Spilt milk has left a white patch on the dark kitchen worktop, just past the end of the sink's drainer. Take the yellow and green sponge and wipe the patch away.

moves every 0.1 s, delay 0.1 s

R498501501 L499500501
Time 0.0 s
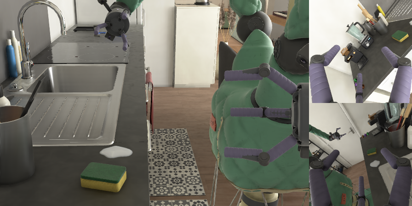C521 R471543515503516401400498497102e531477582 L527545361405511528530533589102e587472398

L496502505497502500500
L492505511493505499500
L486509518488509499500
L483511524484512498500
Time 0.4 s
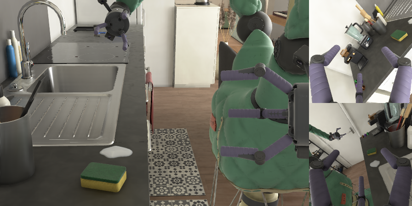C521 R471543515503516401400498497102e531477582 L525546363406513531533537587102e586472399

L481513526482513498500
L481513528481514498500
L481514528481514498500
L481513528481514498500
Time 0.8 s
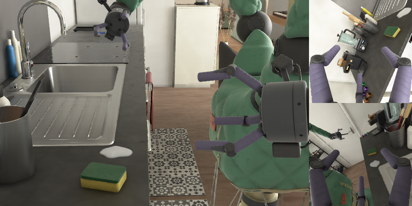C521 R471543515503516401400498497102e531477582 L519550371412522541546553571102e584471400

L481513527481514498500
L481513527481514498500
L481514527481514498500
L481514527481514498500
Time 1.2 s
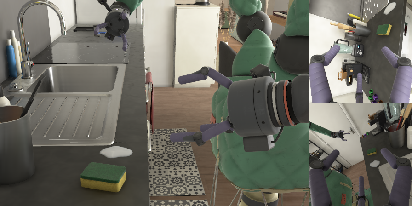C521 R471543515503516401400498497102e531477582 L513555381420534549558566548102e582469403

L481514527481514498500
L481514527480514498500
L481513526480514498500
L481513526481514498500
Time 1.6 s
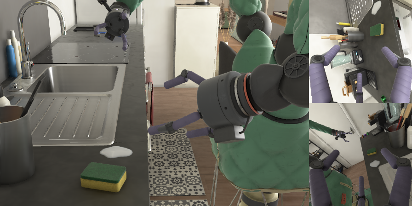C521 R471543515503516401400498497102e531477582 L507560390429547552565573522102e579467406

L482514526481514498500
L482514526481514498500
L481514526481514498500
L481513526481514498500
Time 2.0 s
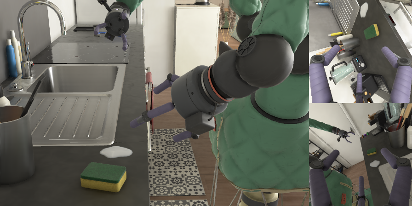C521 R471543515503516401400498497102e531477582 L501564399439561551568573493102e578465410

L481513525481514498500
L481513525481514498500
L481513525481513498500
L481513525481513499500
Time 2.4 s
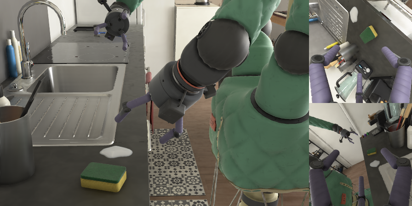C521 R471543515503516401400498497102e531477582 L495569408449573546566567466102e576464413

L481513525481514499500
L481514524481514499500
L481516523481514498500
L481518522481514498500
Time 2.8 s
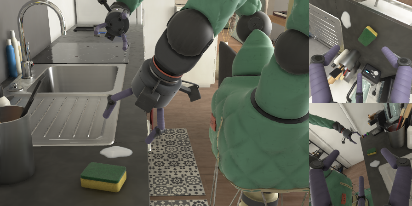C521 R471543515503516401400498497102e531477582 L488573416457583536559556441102e572464415

L481520520481514498500
L481522518481514498500
L482524515481513499500
L482527512481514499500
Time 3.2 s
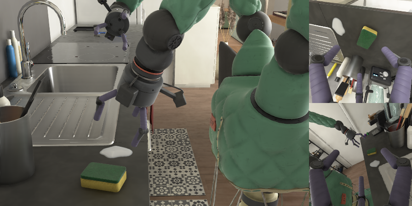C521 R471543515503516401400498497102e531477582 L482580423464591522548538421102e565465416

L484529509481514499500
L484530506481514499500
L486528504482513499500
L488525502484511499500
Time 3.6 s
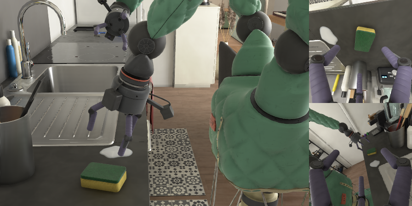C521 R471543515503516401400498497102e531477582 L477590426468594507534519408102e555469417

L492518500489507500500
L495510499494504500500
R499501500
hold
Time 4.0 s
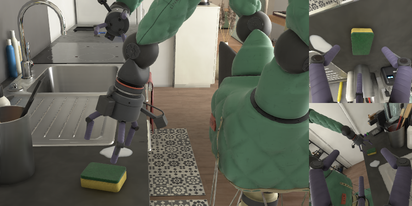C521 R471543515503516401400498497102e531477582 L475595426469595498526507404102e549474420

hold
hold
hold
hold
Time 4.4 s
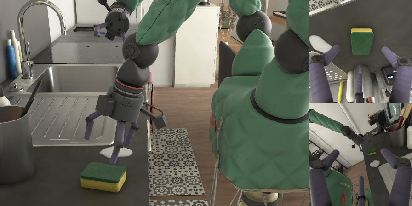C521 R471543515503516401400498497102e532477582 L475595426469595498526507404102e549474420

L498502499
hold
hold
hold
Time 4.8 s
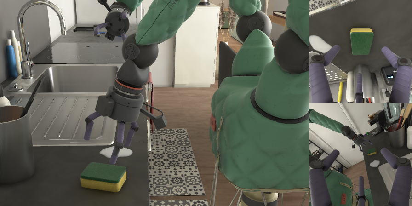C521 R471543515503516401400498497102e532477582 L475595426469595498526507404102e549474420

L498503500
L495512500
L491523499500499500500
L487532498
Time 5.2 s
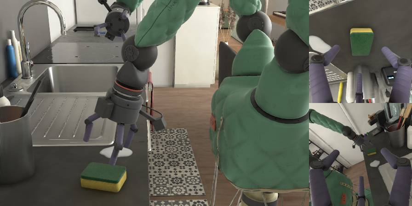C521 R471543515503516401400498497102e531477582 L474597426469595498526507404102e548475420

L486536497
L488532498
L491524499
L494513499
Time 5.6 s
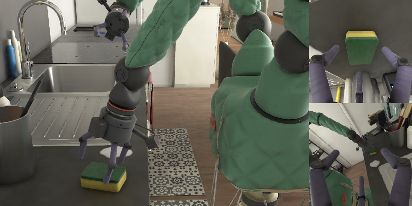C521 R471543515503516401400498497102e532477582 L470609425469595498527507404102e541483419

hold
hold
L498501500500499500460
L498501500500499500460
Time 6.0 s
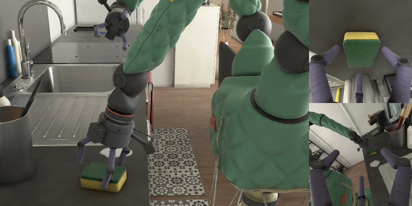C521 R471543515503516401400498497102e532477582 L469611425469595498527507404102e539485419

L499501500500500500460
hold
L499501500500500500460
L498501500500500500469
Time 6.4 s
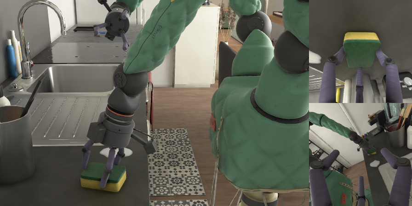C521 R471543515503516401400498497102e532477582 L469611425469595498527507404066e539485419

L498502500
hold
hold
hold
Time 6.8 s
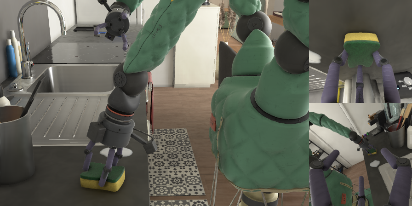C521 R471543515503516401400498497102e531477582 L469610425468595498527507404055e539485419

hold
hold
hold
L499503500500500500495
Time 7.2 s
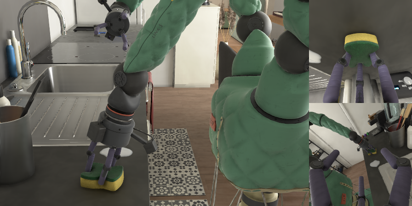C521 R471543515503516401400498497102e531477582 L469610425468595498527507404047e539485419

hold
hold
hold
hold
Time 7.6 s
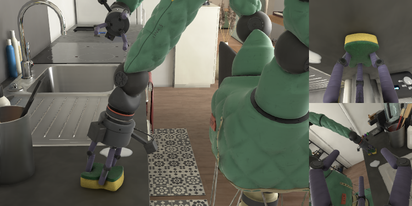C521 R471543515503516401400498497102e531477582 L469610425468595498527507404046e539485419

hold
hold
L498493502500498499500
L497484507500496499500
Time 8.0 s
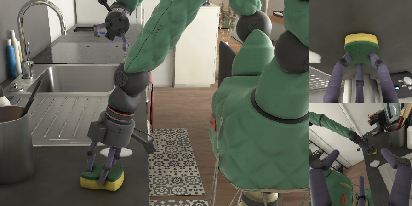C521 R471543515503516401400498497102e531477582 L469610425468595498527507404045e539485419

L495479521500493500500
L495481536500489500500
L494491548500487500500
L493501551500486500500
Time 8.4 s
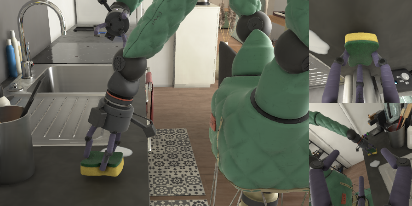C521 R471543515503516401400498497102e531477582 L468604434469595495536507407057e541482423

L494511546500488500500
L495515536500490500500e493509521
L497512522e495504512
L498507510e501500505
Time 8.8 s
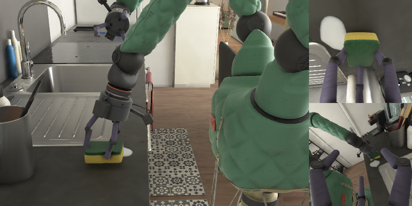C521 R471543515503516401400498497102e531477582 L467607449470595490549506413068e538486433

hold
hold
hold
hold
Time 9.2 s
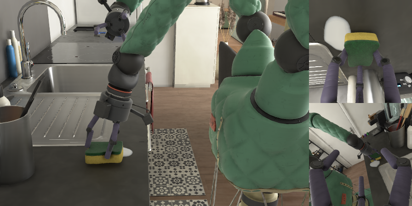C521 R471543515503516401400498497102e532477582 L467607450470595490550506414056e537487434

hold
L498510504
L497517510
L496517523
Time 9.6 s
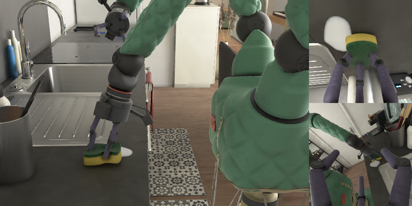C521 R471543515503516401400498497102e532477582 L467609451470595490550506414044e537487434

L496510534
L508507537
L522506530
L536506518
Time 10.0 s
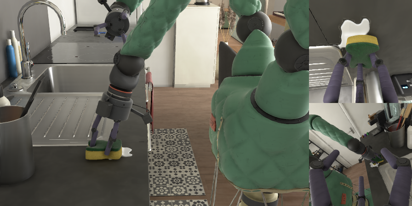C521 R471543515503516401400498497102e532477582 L467611461469595489550506414045e534490439

L543506506
L535506488
L519506473
L493506472
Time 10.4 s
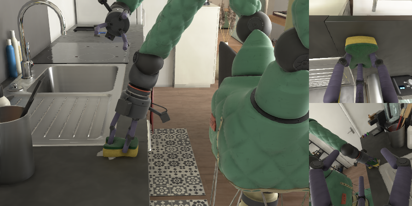C521 R471543515503516401400498497102e532477582 L479611462468594490550507413045e542488440

L472505480
L458505492
L455504501
L466504515
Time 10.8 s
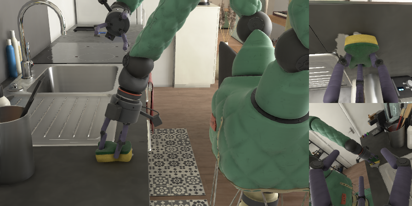C521 R471543515503516401400498497102e531477582 L471611456470595490550506414045e539488437

L483504525
L503504523
L519504515
L532505508e522491500
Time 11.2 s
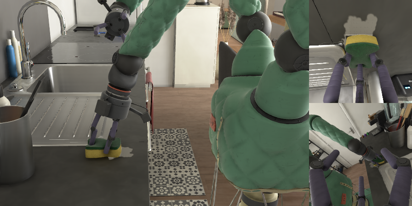C521 R471543515503516401400498497102e531477582 L466611462470595489550506414045e534490441

L539505505501500499500e525489498
L539506508
L534505512
L522506521
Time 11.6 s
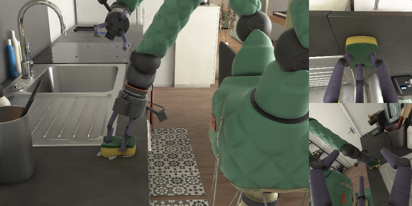C521 R471543515503516401400498497102e532477582 L478611465469594490550507414045e540488441

L512506523
L508506507
L509505484
L507505463
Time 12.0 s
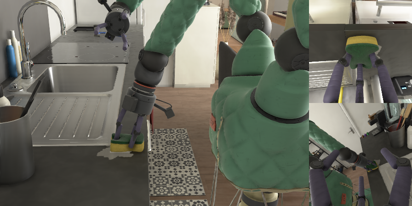C521 R471543515503516401400498497102e531477582 L482611469469594489550507414045e543487444

L500505452
L483504454
L468502460
L467495460499503499500
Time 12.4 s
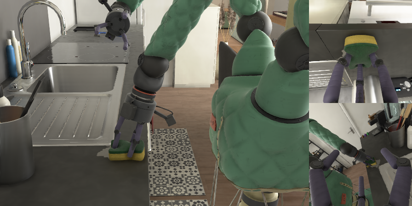C521 R471543515503516401400498497102e531477582 L481611456470595491550508414045e545486436

L473489455499507499500
L483483452500513500500
L488481455500516500500
L493486469500513500500
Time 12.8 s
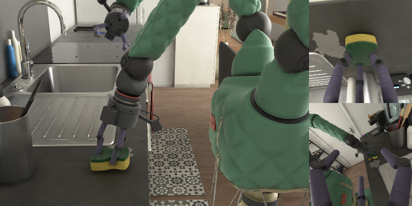C521 R471543515503516401400498497102e531477582 L472607441470595494541507409044e541484429

hold
hold
hold
hold
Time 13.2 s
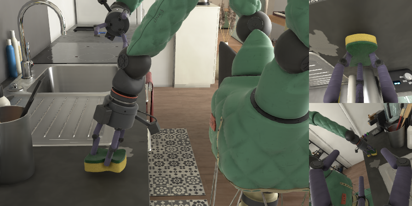C521 R471543515503516401400498497102e532477582 L471604435469595496533507406044e542481424

hold
L498502487500501500500
L497503476500503500500
L497509471500504500500
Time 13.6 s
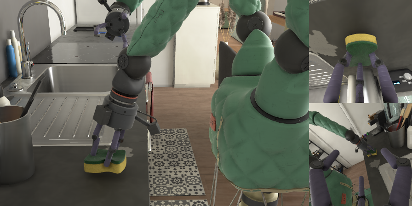C521 R471543515503516401400498497102e532477582 L471604433469595496532507406044e542481424

L497515475500504500500
L497518484500503500500
L498516491
hold
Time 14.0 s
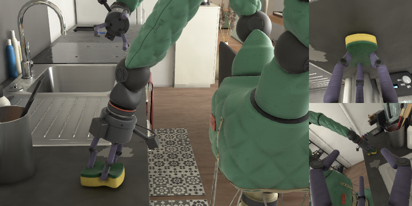C521 R471543515503516401400498497102e532477582 L470609426469595498528507404044e540483419

L499506499499501500500
hold
hold
hold
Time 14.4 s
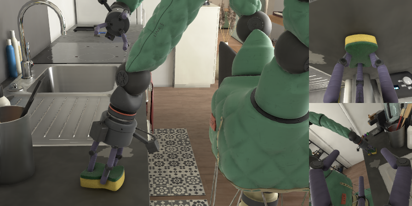C521 R471543515503516401400498497102e531477582 L470610425468595497527506404045e540484419

L498501500500500500500
hold
hold
L499502499
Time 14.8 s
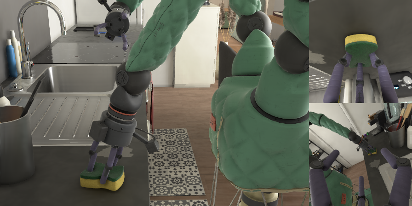C521 R471543515503516401400498497102e531477582 L470610425468595497527507404045e540484419

L499501500
hold
L498501500
hold
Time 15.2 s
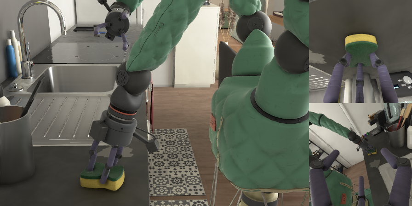C521 R471543515503516401400498497102e531477582 L470610425468595498527507404045e540484419

L498502499500500500540
L499502499500500500540
L499502500500500500540
L499502500500500500540
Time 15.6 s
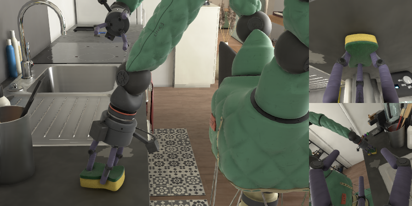C521 R471543515503516401400498497102e531477582 L470610425468595498527507404055e540484419

L498501500
hold
L498500500500500499513
L501495500
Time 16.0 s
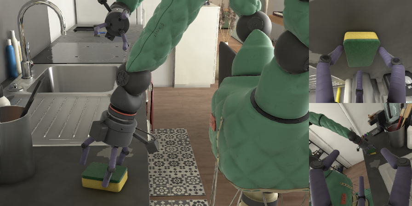C521 R471543515503516401400498497102e532477582 L470610425468595498527507404091e540484419

L506485500500499499500
L512471500
L518459502
L525453503
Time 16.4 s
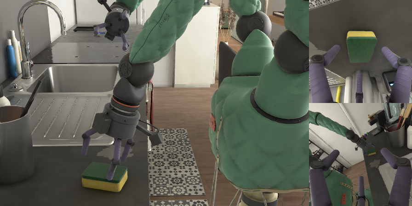C521 R471543515503516401400498497102e532477582 L473603426468595497528506404102e543481419

L531454506
L533460507
L530467506
L521478504
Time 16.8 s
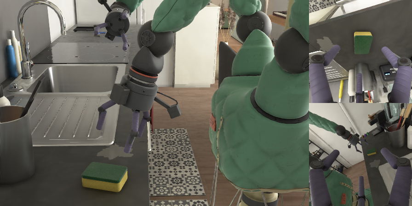C521 R471543515503516401400498497102e531477582 L484588427468595497528506404102e558469421

L511489502
L503497502
hold
hold
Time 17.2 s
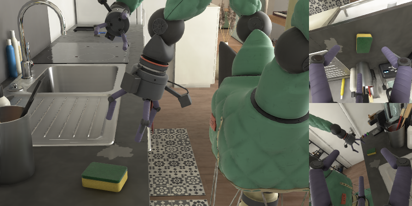C521 R471543515503516401400498497102e531477582 L488583428468595497528506404102e566465422

hold
hold
hold
hold
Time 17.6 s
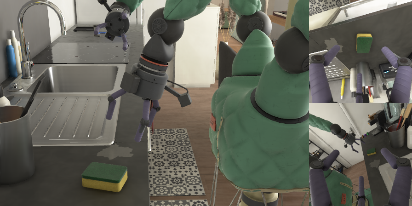C521 R471543515503516401400498497102e531477582 L488583428468595497528506404102e565465422

hold
hold
hold
hold
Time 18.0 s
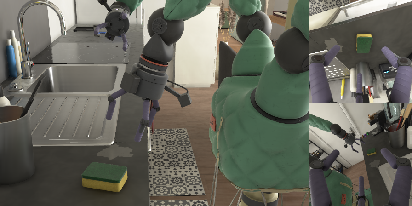C521 R471543515503516401400498497102e531477582 L488583428469595497528506404102e565465422

hold
hold
hold
hold
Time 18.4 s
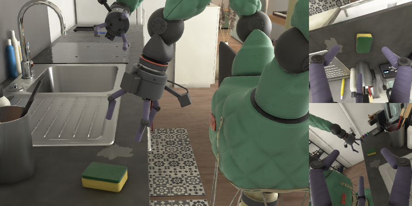C521 R471543515503516401400498497102e531477582 L488583428469595497528506404102e565465422

hold
hold
hold
hold
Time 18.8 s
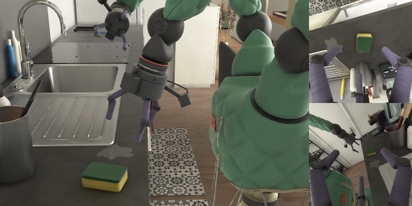C521 R471543515503516401400498497102e531477582 L488583428468595497528506404102e565465422

done
